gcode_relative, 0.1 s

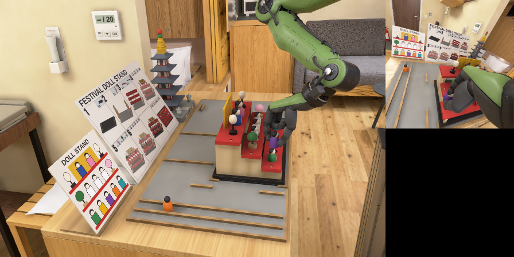R 119 -418 160, 20 -19 -96, -49 -87 7, 9, tips 15 30 125, 15 65 125, 6 43 68, -10 41 60. Base. Camera 913 -343 592, -84 -32 -45, -32 94 -7

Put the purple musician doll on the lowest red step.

G91 G1 X0.0 Y0.0 Z0.0 A0.0 B0.0 C0.0 S0.0
M100 (base) -0.1 0.0 -0.9
